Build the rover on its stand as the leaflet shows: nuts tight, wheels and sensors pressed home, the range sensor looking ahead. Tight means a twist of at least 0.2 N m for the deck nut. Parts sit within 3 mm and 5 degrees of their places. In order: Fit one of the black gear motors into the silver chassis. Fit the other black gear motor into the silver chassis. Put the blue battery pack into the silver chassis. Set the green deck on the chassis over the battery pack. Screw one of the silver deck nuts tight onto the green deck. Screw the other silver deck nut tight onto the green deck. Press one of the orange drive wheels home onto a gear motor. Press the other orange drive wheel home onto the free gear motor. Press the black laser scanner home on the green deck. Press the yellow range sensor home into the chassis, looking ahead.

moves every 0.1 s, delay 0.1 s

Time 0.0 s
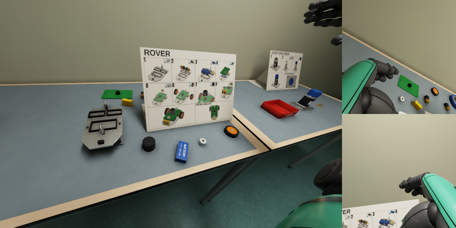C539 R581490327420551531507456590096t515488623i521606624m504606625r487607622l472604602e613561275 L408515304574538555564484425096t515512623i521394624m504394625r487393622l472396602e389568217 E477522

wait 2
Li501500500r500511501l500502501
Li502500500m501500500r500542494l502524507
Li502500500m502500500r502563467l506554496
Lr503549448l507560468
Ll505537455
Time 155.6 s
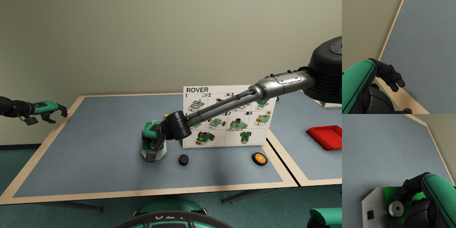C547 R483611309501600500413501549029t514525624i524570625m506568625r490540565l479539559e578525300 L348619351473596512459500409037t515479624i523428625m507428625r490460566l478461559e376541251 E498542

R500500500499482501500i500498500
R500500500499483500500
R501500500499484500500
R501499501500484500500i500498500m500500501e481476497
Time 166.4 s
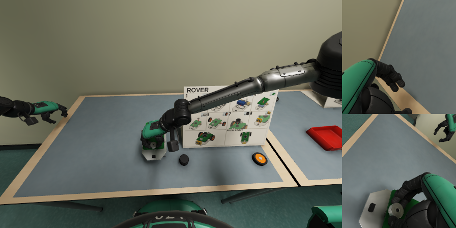C547 R483611309500600500401500515019t516532624i524565625m507566625r490541557l479541552e579521300 L348619351473596512459500409037t515479624i523428625m507428625r490460566l478461559e376541252 E498542

R502500500500526500500
R502500500500535499500t501509498r500502499
R501500501500548499500e493531504
R501500501501556499500
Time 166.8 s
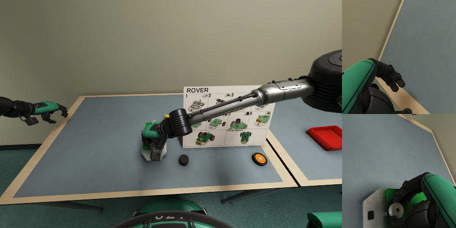C547 R483611309500600499417501556019t515532624i524565625m507566625r490543556l478542551e582530299 L348619351473596512459500409037t515479624i523428625m507428625r490460566l478461559e376541252 E498542

R501500501501559499500e463525511
R500500500501560499500
R500500500501560499500e449524507
R500499500501559499500
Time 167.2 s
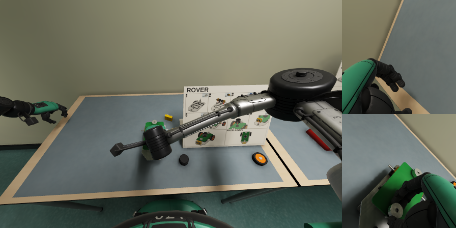C548 R482611309499600499486501599019t516531624i524565625m507565625r490543556l478542551e570541303 L348619351473596512459500409037t515479624i523428625m507428625r490460566l478461559e376541252 E498542

R501499500500559499500t499511496m499495498e451519499
R501500500500559499500e452501499
R501500500500558498500e456496497
R501499500500544498500t499511497m500497499e471499496
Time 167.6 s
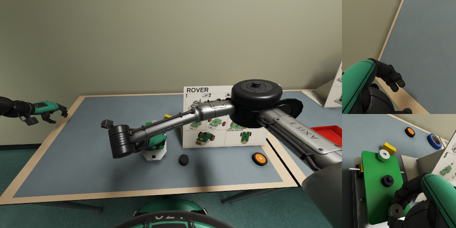C548 R482611309499600500565501576019t516530624i524564625m506564624r490543556l478542551e550548303 L348619351473596512459500409037t515479624i523428625m507428625r490460566l478461559e376541251 E498542

R501499500500522499500
hold
hold
Ri499495499
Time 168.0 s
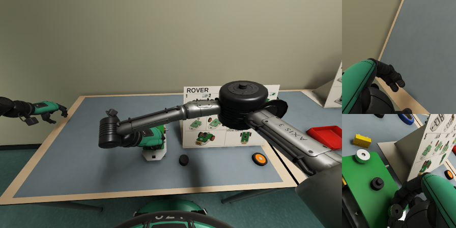C547 R482611309501600500585499553019t515530624i524563625m506564625r490543556l478542551e542548302 L348619351473596512459500409037t515479624i523428625m507428625r490460566l478461559e376541251 E498542

R501499499500498501500t500506499i499498500m500498500
Rt500499500i500500499m500501500
R501499499500497501500i500501500
R501500500500494500500t500498500i500501500m500502500
R501500500500476500500t500498500i500502500m500502500e513500502
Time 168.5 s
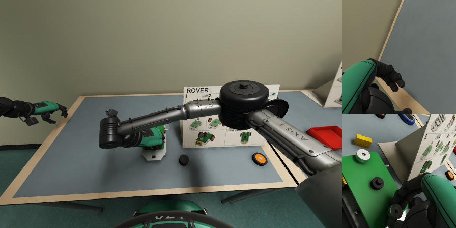C547 R482611309500600500584500555022t515528624i524565625m506565625r490543556l478542551e542548302 L348619351473596512459500409037t515479624i523428625m507428625r490460566l478461559e376541251 E498542

R501500500500457500500
R501500499500445501500
R502499500500442501500t500499500i500501500m500501500r500498504l500499501e540471505
R502499500500441501500i500501500r500499503l501498505
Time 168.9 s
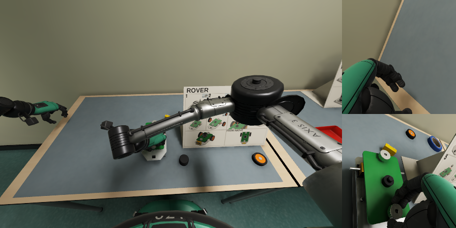C547 R482611309500600500546500589025t515527624i524567625m506567625r490543556l478542551e551544304 L348619351473596512459500409037t515479624i523428625m507428625r490460566l478461559e376541252 E498542

R501499500500441501500t500499500r500498507l500499504e547473497
R501500500500441501500m500501500l500499502
R501499500500441501500r500500504l500500502e546476490
R502499500500441501500i500501500r500500502
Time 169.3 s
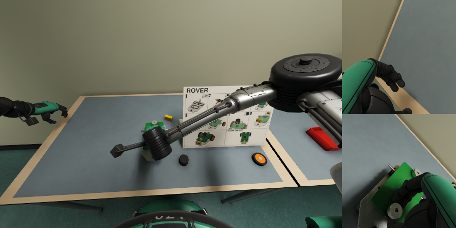C547 R483611309501600500465501594027t515526624i524568625m506568625r490541563l478540555e569533303 L348619351473596512459500409037t515479624i523428625m507428625r490460566l478461559e376541252 E498542

R502499500500444501500r500500502e522468490
R501499501500458502500i499500500l500500502
R499498501499474502500
R500499500499482501500i499498500
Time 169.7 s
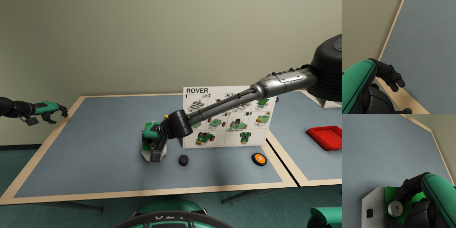C547 R483612309501600501410500544029t515526624i524570625m506569625r490541565l478540557e578522300 L348619351473596512459500409037t515479624i523428625m507428625r490460566l478461559e376541252 E498542

R500499500499483500500i500498500l501500501
R501500500499484500500
R500500501500485500500e480476497
R500499502501484500500
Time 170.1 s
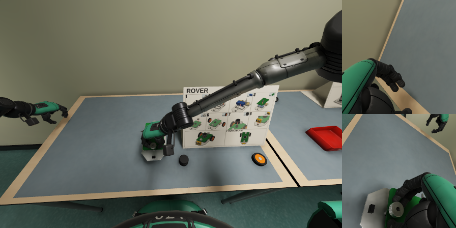C547 R483611309500600499402501520029t515526624i524569626m506569625r490541565l479540559e572511299 L348620351473596512459500409037t515479624i523428625m507428625r490460566l478461559e376541252 E498542

R499499501501479500500i500498500
R500498500500472501500e535564505
R501500500499468501500e524569503
R501500501499464500500i500501500e508558501
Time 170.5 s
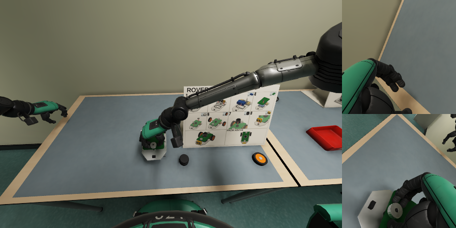C548 R483610309501600501400501491028t515526624i524568626m506569625r490541565l479540559e578522300 L348619351473596512459500409037t515479624i523428625m507428625r490460566l478461559e376541251 E498542

R500501501500455500500
R499500500500446500500
R499500500500441500500i500498499e453515510
R499499500500441500500
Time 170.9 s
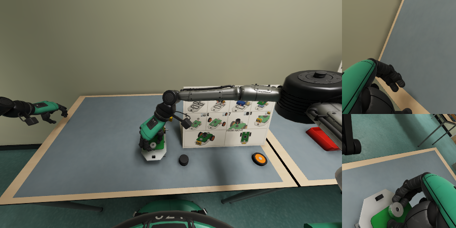C547 R483611310500600500424500435029t515526624i524569626m506569625r490541565l479540559e574542302 L348619351473596512459500409037t515479624i523428625m507428625r490460566l478461559e376541252 E498542

R499500500501441500500e444501505
R499500499501448500500
R499499500501468499500
hold
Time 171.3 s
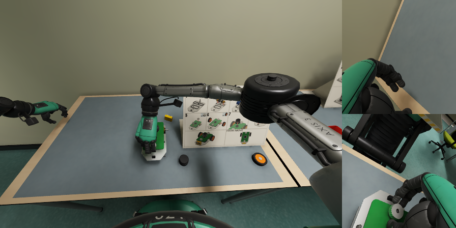C547 R482611310499600500495500400028t515526624i524568625m506569625r490541565l479540559e554544304 L348619351473596512459500409037t515479624i523428625m507428625r490460566l478461559e376541252 E498542

hold
Rl500499501
Rr500500501
R500500500500500500500t500503500i500498500m500497500
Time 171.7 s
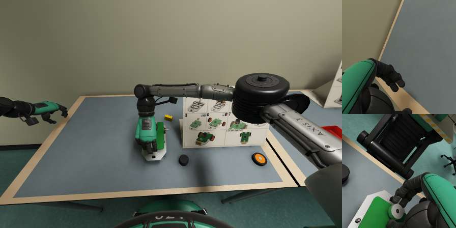C547 R482611310500600500505500400028t515526624i524568625m506569625r490541565l479539559e550544304 L348619351473596512459500409037t515479624i523428625m507428625r490460566l478461559e376541252 E498542

Rt500504500i500497500m500496500
R501500500500501500500t500504500m500496500
R501500500500502500500t500504500i500497500m500501500
R501500500500509500500i500496500m500501500
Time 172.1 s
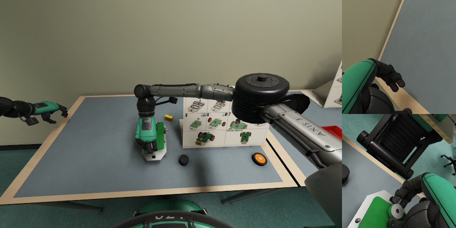C547 R483611310500600500504500400022t515529624i524565625m506566625r490541566l479539560e551544304 L348619351473596512459500409037t515479624i523428625m507428625r490460566l478461559e376541252 E498542

R501500500500527500500t500500499i500501500m500499500e525498501
R501500500500545500500t501505499i499499500m500496499r500500499l500501499
R501500500500556500500t501509497i499497499m500494498r500500497l501500497e552496496
R502499500500559500500t501512497i499494498m500492497l501500497
